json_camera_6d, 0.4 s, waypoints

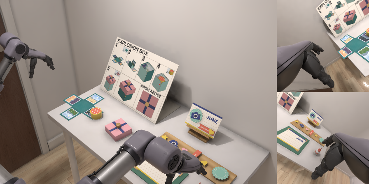R 128 268 950, 2 81 59, 70 -43 57, 96, tips 15 -12 123, 26 105 124, 5 106 125, -16 106 122, -40 102 103. L -481 -103 1509, 1 81 59, -70 43 -57, 96, tips 15 12 123, 26 -105 124, 5 -106 125, -16 -106 122, -40 -102 103. Base. Camera 974, -1 -81 -59
{"right": {"position": [0.128, 0.268, 0.950], "rotation": [-0.716, -0.402, 0.571, 0.698, -0.430, 0.573], "gripper": 0.096, "thumb": [0.015, -0.012, 0.123], "index": [0.026, 0.105, 0.124], "middle": [0.005, 0.106, 0.125], "ring": [-0.016, 0.106, 0.122], "little": [-0.040, 0.102, 0.103]}, "left": {"position": [-0.481, -0.103, 1.509], "rotation": [0.716, 0.403, -0.570, -0.698, 0.430, -0.573], "gripper": 0.096, "thumb": [0.015, 0.012, 0.123], "index": [0.026, -0.105, 0.124], "middle": [0.005, -0.106, 0.125], "ring": [-0.016, -0.106, 0.122], "little": [-0.040, -0.102, 0.103]}, "base": [0.000, 0.000, 0.000]}

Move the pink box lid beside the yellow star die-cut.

{"right": {"position": [0.128, 0.268, 0.950], "rotation": [-0.716, -0.403, 0.570, 0.697, -0.430, 0.573], "gripper": 0.096, "thumb": [0.015, -0.012, 0.123], "index": [0.026, 0.105, 0.124], "middle": [0.005, 0.106, 0.125], "ring": [-0.016, 0.106, 0.122], "little": [-0.040, 0.102, 0.103]}, "left": {"position": [-0.480, -0.054, 1.545], "rotation": [0.716, 0.403, -0.570, -0.698, 0.430, -0.573], "gripper": 0.096, "thumb": [0.015, 0.012, 0.123], "index": [0.026, -0.105, 0.124], "middle": [0.005, -0.106, 0.125], "ring": [-0.016, -0.106, 0.122], "little": [-0.040, -0.102, 0.103]}, "base": [0.000, 0.000, 0.000]}
